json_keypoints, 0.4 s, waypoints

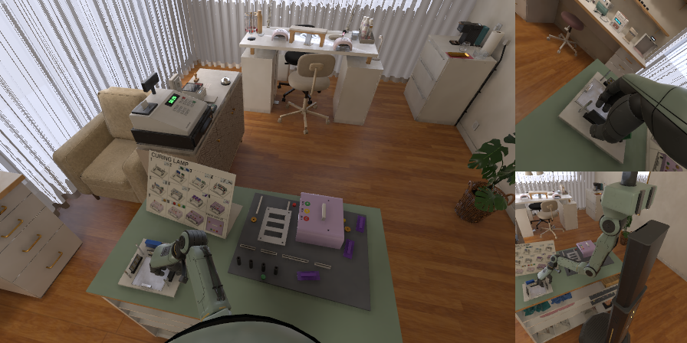R 540 247 59, 3 2 -100, 28 96 2, 40, tips 19 27 149, 31 85 150, 8 86 150, -13 49 80. Base. Camera 110 -13 990, 69 -11 -72, -16 -99 0
{"arm": {"points": [535.9, 245.5, 178.4, 531.5, 218.7, 57.8, 548.3, 276.1, 59.3], "thumb": [19.3, 26.5, 148.6], "index": [30.5, 85.4, 149.6], "middle": [8.2, 85.6, 149.9], "ring": [-13.5, 48.6, 79.7]}, "base": [0.0, 0.0, 0.000]}

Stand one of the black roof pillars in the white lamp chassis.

{"arm": {"points": [536.3, 235.8, 213.1, 532.1, 209.0, 92.4, 548.7, 266.6, 93.9], "thumb": [19.4, 26.4, 148.7], "index": [30.5, 85.3, 149.6], "middle": [8.1, 86.1, 149.8], "ring": [-13.5, 48.6, 79.2]}, "base": [0.1, 0.0, 0.000]}
